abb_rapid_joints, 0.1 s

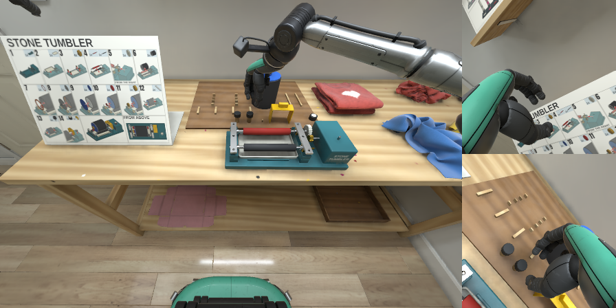R joints 111 33 -88 84 74 -65 36, 663 -73 108, -2 -1 -100, 95 32 -2, 34, tips 15 22 125, 23 71 126, 7 71 125, -10 40 66, -22 39 60. L joints 147 76 -95 114 64 -73 49, 574 336 352, 48 9 -87, -86 -15 -49, 38, tips 15 -20 125, 24 -73 125, 6 -73 125, -10 -40 66, -21 -39 59. Torso joints 142. Base. Head 0 34. Camera 201 0 373, 65 0 -76, 0 -100 0
T_ROB_R: MoveAbsJ [110.7,32.9,-88.1,83.8,74.0,-65.4,35.7], vmax, fine, tool0;
T_ROB_R: g_MoveTo 34.1;
T_ROB_R: Set_thumb [14.9,22.0,124.6];
T_ROB_R: Set_index [23.4,70.8,125.7];
T_ROB_R: Set_middle [6.6,71.4,125.5];
T_ROB_R: Set_ring [-10.0,40.4,66.2];
T_ROB_R: Set_little [-21.6,39.1,59.7];
T_ROB_L: MoveAbsJ [146.5,75.6,-95.2,114.0,64.0,-73.0,49.0], vmax, fine, tool0;
T_ROB_L: g_MoveTo 38.0;
T_ROB_L: Set_thumb [14.8,-20.3,124.7];
T_ROB_L: Set_index [23.7,-73.4,125.1];
T_ROB_L: Set_middle [6.2,-73.3,125.3];
T_ROB_L: Set_ring [-9.5,-40.2,66.4];
T_ROB_L: Set_little [-21.0,-38.8,59.2];
Set_torso [142.0];
Set_base [0.0,0.0,0.0];
Set_head [0.1,34.4];

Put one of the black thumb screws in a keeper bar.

T_ROB_R: MoveAbsJ [109.8,31.2,-89.1,82.9,69.9,-64.4,42.0], vmax, fine, tool0;
T_ROB_R: g_MoveTo 34.5;
T_ROB_R: Set_thumb [14.9,21.5,124.6];
T_ROB_R: Set_index [23.4,71.0,125.7];
T_ROB_R: Set_middle [6.6,70.5,125.0];
T_ROB_R: Set_ring [-10.1,40.5,66.2];
T_ROB_R: Set_little [-21.4,39.0,59.2];
T_ROB_L: g_MoveTo 37.9;
T_ROB_L: Set_thumb [14.7,-20.4,124.7];
T_ROB_L: Set_middle [6.2,-73.6,125.3];
T_ROB_L: Set_ring [-9.6,-40.3,66.4];
T_ROB_L: Set_little [-20.8,-38.8,59.2];
